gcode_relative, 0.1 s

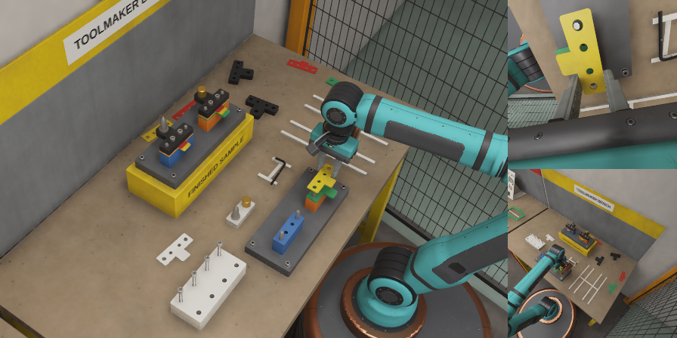R 326 -5 116, 0 0 -100, 99 -15 0, 31. Camera 147 1043 1292, 22 -62 -76, -91 -41 7

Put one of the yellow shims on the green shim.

G91 G1 X0.0 Y0.0 Z0.0 A0.0 B0.0 C0.0 S21.5
